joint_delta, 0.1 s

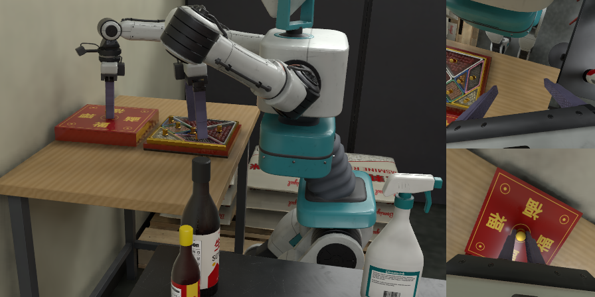R joints 95 10 -89 43 92 -93 13, 626 -124 64, 3 2 -100, 34 -94 0, 25. L joints 130 45 -103 129 -54 85 101, 285 147 143, -8 -4 -100, -39 92 0, 128. Torso joints 263. Base. Camera 3 1379 562, 16 -92 -36, -98 -18 3

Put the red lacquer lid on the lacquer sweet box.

R503499502499500496500475 L500500500501500500500500
